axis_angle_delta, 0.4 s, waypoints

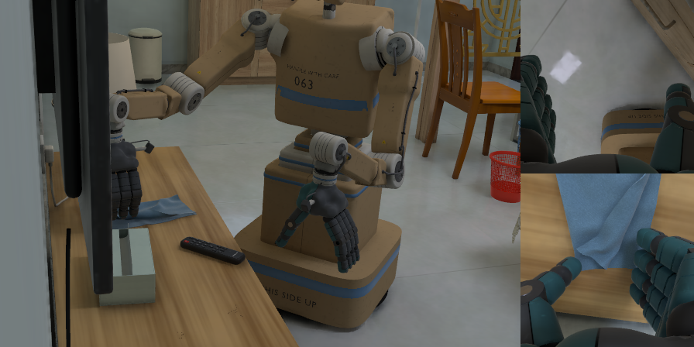R 750 -318 510, -1 0 -100, 57 82 -1, 70, tips 0 -49 180, 43 47 183, 14 47 183, -14 47 183, -43 47 183. L 600 214 466, 7 0 -100, 0 -100 0, 156, tips 0 97 180, 43 -93 183, 14 -93 183, -14 -93 183, -43 -93 183. Camera 2082 772 1268, -84 -41 -36, -46 89 6

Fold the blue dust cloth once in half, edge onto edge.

right position: -2.8 0.5 1.6; rotation: 0.01 -0.03 -1.00 10.2; gripper: 3.6; thumb: 0.0 1.8 0.0; index: 0.0 -1.9 0.0; middle: 0.0 -1.9 0.0; ring: 0.0 -1.9 0.0; little: 0.0 -1.9 0.0
left position: 0.0 0.0 0.0
